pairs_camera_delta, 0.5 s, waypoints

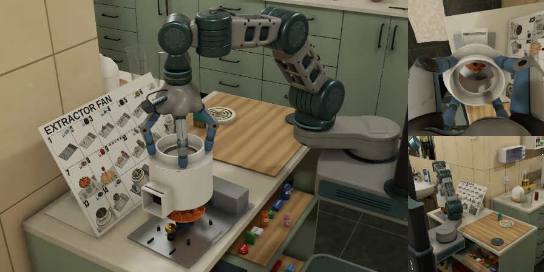R -53 23 1138, 1 88 47, -12 -47 88, 105, tips 0 -63 157, 63 0 157, 0 62 158, -61 0 158. Base. Camera 797, -1 -88 -47

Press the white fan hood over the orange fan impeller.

position x=+2 y=+39 z=+21 rotation rx=+0.0 ry=+0.1 rz=-0.2 grip=-15 thumb thumb_x=+0 thumb_y=+15 thumb_z=-1 index index_x=-24 index_y=+2 index_z=-2 middle middle_x=-3 middle_y=-24 middle_z=-3 ring ring_x=+24 ring_y=+2 ring_z=-3 | base forward=+0 left=+0 turn_left=+0.0
